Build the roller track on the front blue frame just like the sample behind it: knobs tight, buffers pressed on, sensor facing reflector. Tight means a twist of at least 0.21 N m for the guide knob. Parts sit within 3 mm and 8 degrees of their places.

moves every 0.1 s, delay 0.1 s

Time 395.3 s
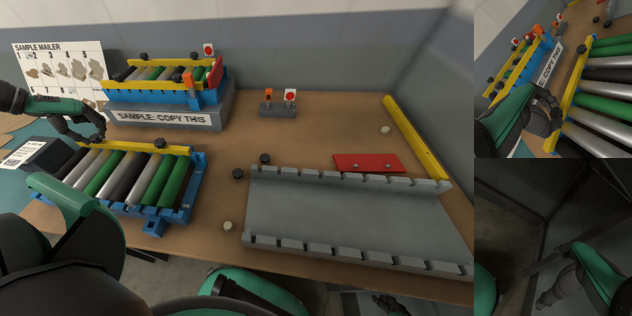C551 R581662236500600500540500592096t515488623i521606624m504606625r487607622l472604602e540575146 L393577339500600500424500435021t518471624i525436626m505436625r490457556l478458551e379560249 E524542

L501499499500503500500
L501499499500503500500
L501499499500503500500t498471488
L501499499500503500500
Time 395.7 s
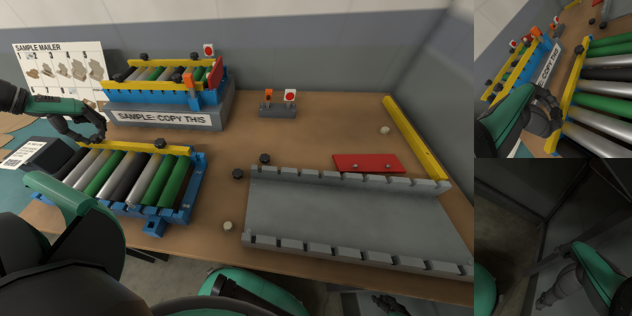C551 R581662236500600500540500592096t515488623i521606624m504606625r487607622l472604602e540575146 L393577339500600500422500438021t518471624i525436626m505436625r490457556l478458551e379560250 E524542

L501499499500503500500
L501499499500503500500
L500499499500503500500
L500499499500503500500t497471488m501513494
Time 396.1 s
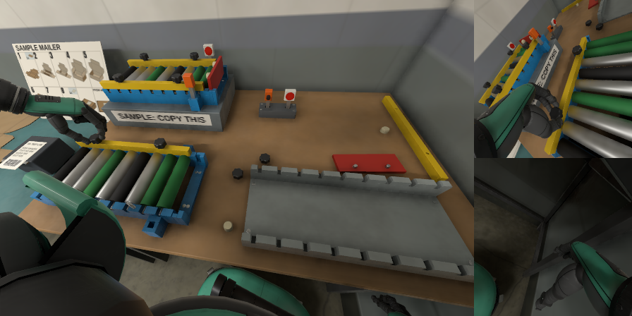C551 R581662236500600500540500592096t515488623i521606624m504606625r487607622l472604602e540575146 L393577339500600500419500441021t517471624i524436626m505436625r490457556l478458551e379560251 E524542

L501499499500503500500
L501499499500503500500
L501499499500503500500
L501499499500503500500
